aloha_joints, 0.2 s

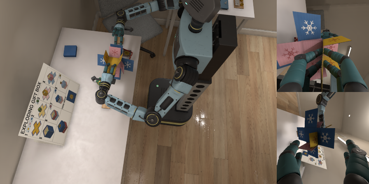R joints 30 40 -44 84 147 -64 -98, 474 -55 1009, -2 100 9, 1 -9 100, 112, tips 18 -66 131, 19 66 131, -19 66 131, -19 -66 131. L joints 30 42 -30 84 -50 78 -84, 477 121 1013, -8 -99 -15, 0 -15 99, 0, tips 19 6 128, 19 -4 128, -19 -4 130, -19 6 130. Torso joints 729. Base. Camera 270 706 2118, 2 -37 -93, -99 -12 2
[0.517, 0.740, -0.528, 1.471, -0.880, 1.356, -1.458, 0.00, 0.019, 0.006, 0.128, 0.019, -0.004, 0.128, -0.019, -0.004, 0.130, -0.019, 0.006, 0.130, 0.526, 0.691, -0.760, 1.467, 2.559, -1.124, -1.708, 1.00, 0.018, -0.066, 0.131, 0.019, 0.066, 0.131, -0.019, 0.066, 0.131, -0.019, -0.066, 0.131, 0.729, 0.000, 0.000, 0.000]

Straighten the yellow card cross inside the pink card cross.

[0.517, 0.740, -0.528, 1.471, -0.880, 1.356, -1.458, 0.00, 0.019, -0.010, 0.119, 0.019, 0.023, 0.109, -0.019, 0.031, 0.102, -0.019, -0.029, 0.101, 0.526, 0.691, -0.760, 1.467, 2.559, -1.124, -1.708, 1.00, 0.018, -0.066, 0.131, 0.019, 0.066, 0.131, -0.019, 0.066, 0.131, -0.019, -0.066, 0.131, 0.729, 0.000, 0.000, 0.000]
